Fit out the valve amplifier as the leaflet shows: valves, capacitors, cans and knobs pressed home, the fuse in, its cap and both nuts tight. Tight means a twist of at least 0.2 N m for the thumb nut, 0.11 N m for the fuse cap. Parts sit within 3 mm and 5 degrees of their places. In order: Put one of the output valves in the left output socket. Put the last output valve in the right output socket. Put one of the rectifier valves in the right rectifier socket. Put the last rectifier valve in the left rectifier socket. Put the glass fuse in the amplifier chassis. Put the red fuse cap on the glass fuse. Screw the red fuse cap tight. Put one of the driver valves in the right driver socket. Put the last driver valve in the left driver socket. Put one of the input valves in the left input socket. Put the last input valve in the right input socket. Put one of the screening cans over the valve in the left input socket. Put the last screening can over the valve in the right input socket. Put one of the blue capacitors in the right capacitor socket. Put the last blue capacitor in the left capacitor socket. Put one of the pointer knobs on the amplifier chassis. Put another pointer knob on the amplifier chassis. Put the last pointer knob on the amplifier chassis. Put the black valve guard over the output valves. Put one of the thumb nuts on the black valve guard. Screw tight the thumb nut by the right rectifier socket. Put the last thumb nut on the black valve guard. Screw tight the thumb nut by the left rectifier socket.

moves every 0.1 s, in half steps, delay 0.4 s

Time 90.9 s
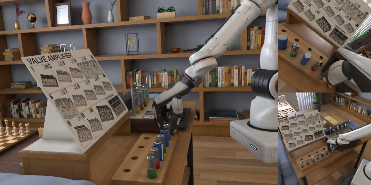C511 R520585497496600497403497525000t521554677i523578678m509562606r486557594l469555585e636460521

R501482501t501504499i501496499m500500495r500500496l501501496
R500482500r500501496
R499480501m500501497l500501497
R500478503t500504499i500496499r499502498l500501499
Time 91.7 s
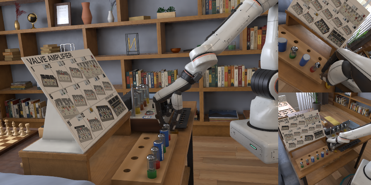C511 R520580498496600497403496525000t521555677i523578678m509562597r486557586l470557578e639460522

hold
hold
hold
hold
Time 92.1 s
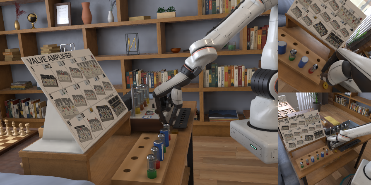C511 R520576498496600497403496525000t521555677i523578678m509563596r486558585l470558577e642460523

R499500501
hold
R499498501
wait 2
R502486507500508500500
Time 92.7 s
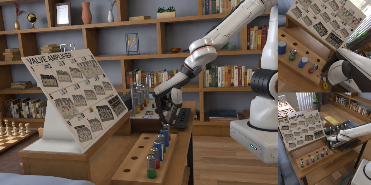C511 R520576498496600497403497525000t521555677i523578678m509563596r486558585l470558577e642460523

R502470513500516500500
R502456518500526500500
R503452524501532499500
R503458530501536499500t501505498i501494498
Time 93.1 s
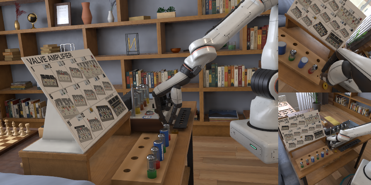C511 R520575498496600497404497526000t521555677i523578678m509563596r486558585l470558577e642460523

R502472534501536499500t501506498m500500498r500501498l500500499
R499482540501536499500t501507498i501493497m500500497r500501497l500500498
R499488545501536499500t501508498i501493497m500500496r500501497l500501497
R501494547501536499500i501493498m500501496r500501497l500501497
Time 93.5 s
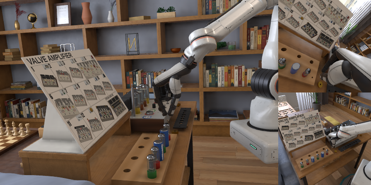C511 R520567502495600498410496543000t521555677i523578678m509563596r486558585l470558577e645461525

R499496548501536499500
R499500548501536499500m500501498r499502498l500501498
R499500548503536500500
R499500548503536500500
